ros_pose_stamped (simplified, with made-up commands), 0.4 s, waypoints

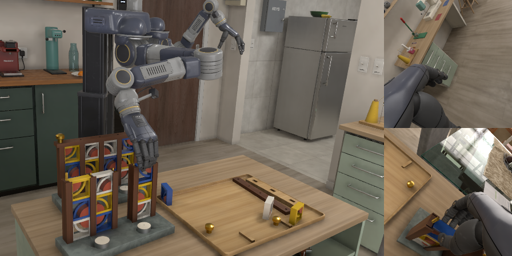R 208 -569 197, -1 5 -100, 73 -68 -5, 15, tips 15 34 125, 22 64 124, 4 64 123, -12 78 122, -26 88 108. L 430 383 444, 0 0 -100, -100 0 0, 96, tips 15 12 123, 21 -106 124, 4 -106 125, -13 -107 122, -28 -104 102. Base. Camera 402 -1561 604, -6 96 -28, 99 9 7
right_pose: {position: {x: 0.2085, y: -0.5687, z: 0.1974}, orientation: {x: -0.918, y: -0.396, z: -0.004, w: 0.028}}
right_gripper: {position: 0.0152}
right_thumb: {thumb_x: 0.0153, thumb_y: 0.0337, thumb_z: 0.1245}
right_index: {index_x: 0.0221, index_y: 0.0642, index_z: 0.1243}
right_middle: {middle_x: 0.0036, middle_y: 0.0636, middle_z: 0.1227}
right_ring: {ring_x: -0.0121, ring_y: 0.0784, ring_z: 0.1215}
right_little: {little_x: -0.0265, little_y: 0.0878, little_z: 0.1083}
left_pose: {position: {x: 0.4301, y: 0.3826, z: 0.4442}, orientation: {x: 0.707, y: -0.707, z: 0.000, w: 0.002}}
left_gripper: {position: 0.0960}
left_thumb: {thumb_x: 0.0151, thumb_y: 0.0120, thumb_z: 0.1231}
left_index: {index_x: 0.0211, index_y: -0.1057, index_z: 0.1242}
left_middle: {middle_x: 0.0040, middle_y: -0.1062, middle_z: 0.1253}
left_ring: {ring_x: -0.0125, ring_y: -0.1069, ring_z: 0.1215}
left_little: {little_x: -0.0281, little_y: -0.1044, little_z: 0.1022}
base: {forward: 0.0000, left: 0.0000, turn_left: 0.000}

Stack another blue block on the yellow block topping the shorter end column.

right_pose: {position: {x: 0.2083, y: -0.5687, z: 0.1960}, orientation: {x: -0.918, y: -0.396, z: -0.004, w: 0.027}}
right_gripper: {position: 0.0014}
right_thumb: {thumb_x: 0.0163, thumb_y: 0.0337, thumb_z: 0.1245}
right_index: {index_x: 0.0221, index_y: 0.0632, index_z: 0.1243}
right_middle: {middle_x: 0.0036, middle_y: 0.0626, middle_z: 0.1227}
right_little: {little_x: -0.0264, little_y: 0.0879, little_z: 0.1082}
left_pose: {position: {x: 0.4300, y: 0.3829, z: 0.4442}, orientation: {x: 0.707, y: -0.707, z: 0.000, w: 0.002}}
left_thumb: {thumb_x: 0.0150, thumb_y: 0.0120, thumb_z: 0.1231}
